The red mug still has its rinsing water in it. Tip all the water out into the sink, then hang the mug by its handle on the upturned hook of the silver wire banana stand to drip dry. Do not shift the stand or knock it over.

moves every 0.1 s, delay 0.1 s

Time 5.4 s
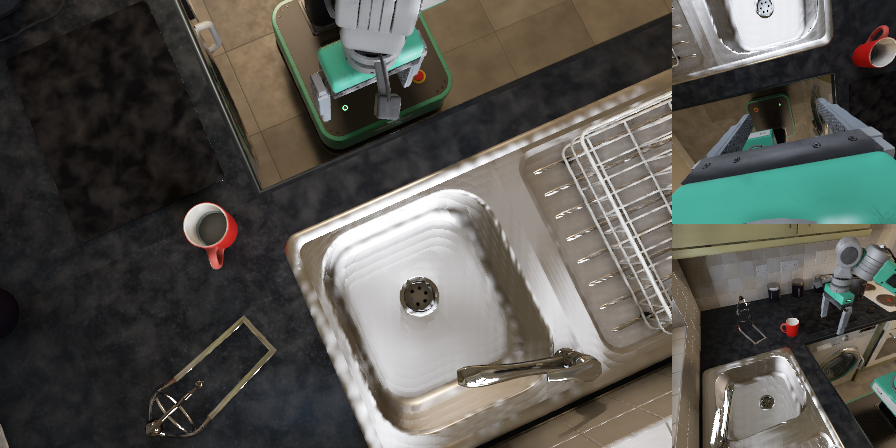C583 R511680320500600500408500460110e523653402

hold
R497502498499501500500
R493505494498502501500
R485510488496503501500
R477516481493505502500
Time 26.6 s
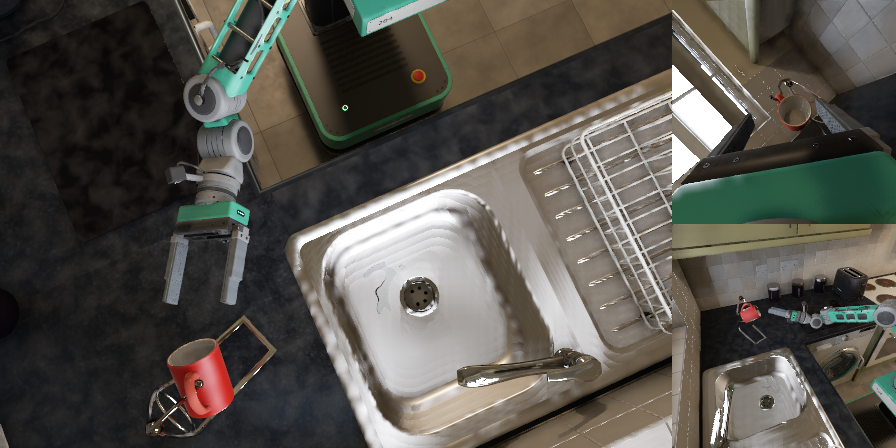C583 R448705247490480403412548499106e492678384

done
